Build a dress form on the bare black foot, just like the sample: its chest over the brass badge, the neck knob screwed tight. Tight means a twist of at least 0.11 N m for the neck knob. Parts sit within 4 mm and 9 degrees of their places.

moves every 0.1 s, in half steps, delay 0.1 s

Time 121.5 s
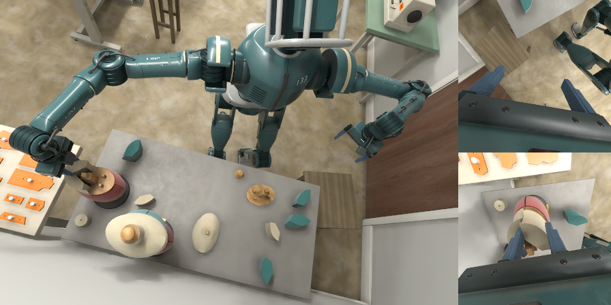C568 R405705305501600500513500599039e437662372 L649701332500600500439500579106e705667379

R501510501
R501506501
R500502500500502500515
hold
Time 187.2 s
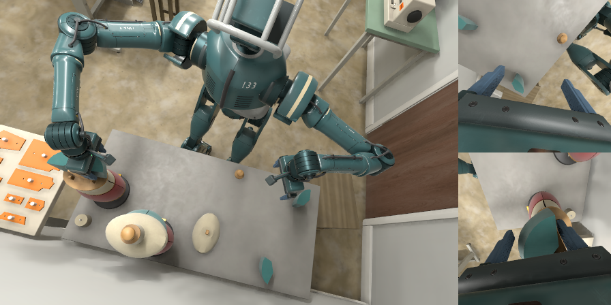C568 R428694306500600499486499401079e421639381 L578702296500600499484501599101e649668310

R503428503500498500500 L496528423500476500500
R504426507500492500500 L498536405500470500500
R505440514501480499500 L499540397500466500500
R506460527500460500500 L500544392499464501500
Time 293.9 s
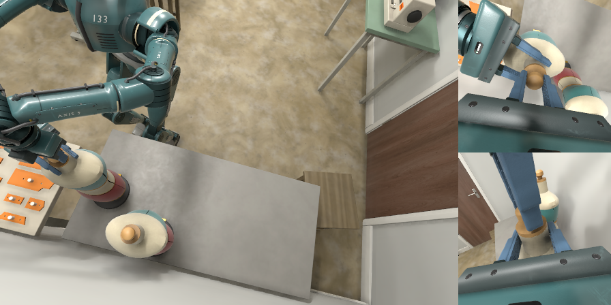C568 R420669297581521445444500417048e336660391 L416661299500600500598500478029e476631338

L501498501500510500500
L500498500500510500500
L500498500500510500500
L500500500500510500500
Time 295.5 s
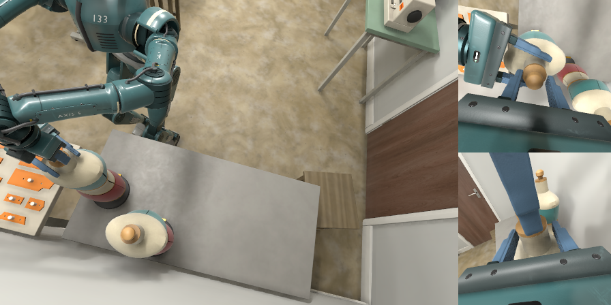C568 R420670297582521446445501417066e337661391 L416661300500600500594500467048e476632337

hold
hold
hold
R493498504 L500490500
R484494512 L500478500
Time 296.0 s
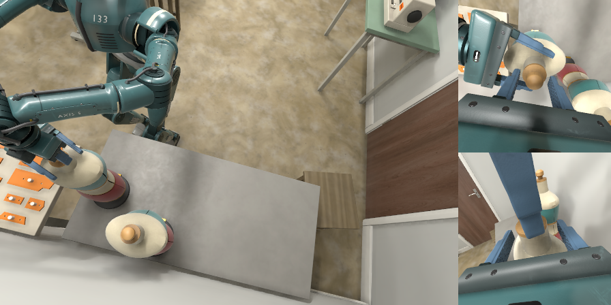C568 R420669297581521446445501417080e336660392 L416661300500600500594500467053e475631337

R468490521 L504466507e497478511
R453486531 L509456516e503466519
R441482539 L517458534e524464524
R438482545 L525470552e543468524
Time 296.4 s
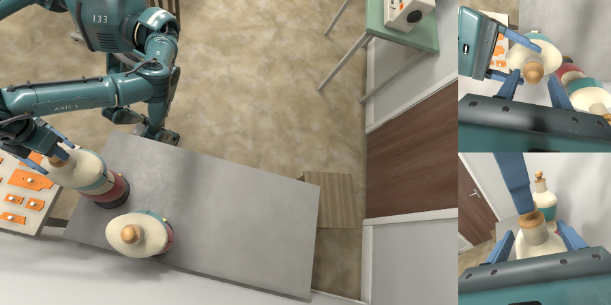C568 R411667302581521446444501417080e326658397 L417653302499600499594500467053e477625341

R444486542500500500500 L535484563e558480520
R453488534 L536492567e562482525
R466490525 L535498563e557484524
R476494516 L531500556e546494518
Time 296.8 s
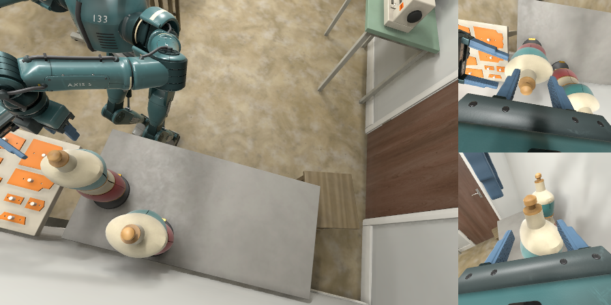C568 R401664310581521445444501417080e318657404 L423650314499600499594500467053e487622345

R488496508 L522500542e533500510
L514500528
R499500499 L505500514
hold
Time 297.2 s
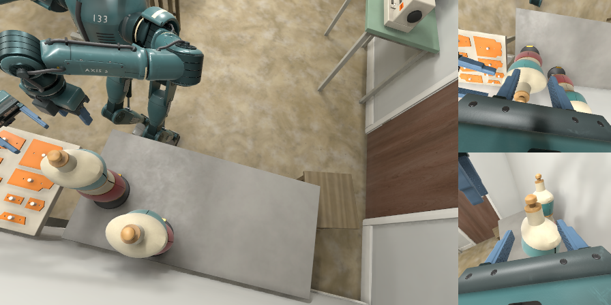C568 R397663312581521445444500417080e315656407 L428650324500600499594500467053e495621348

L500500500
hold
hold
hold
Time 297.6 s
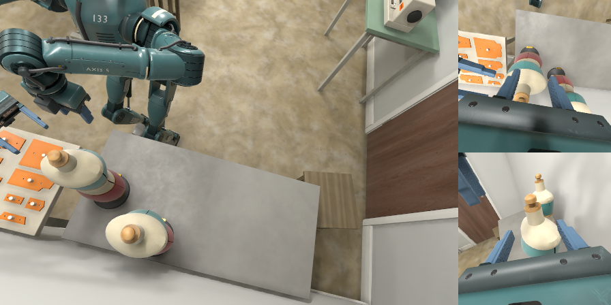C568 R397663312581521446444501417080e315657407 L429650324500600499594500467053e495621348

hold
hold
hold
hold
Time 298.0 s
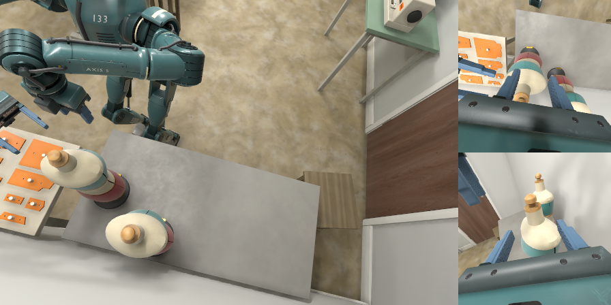C568 R397663312581521446444501417080e315657407 L429650324500600500594500467053e495621348

done
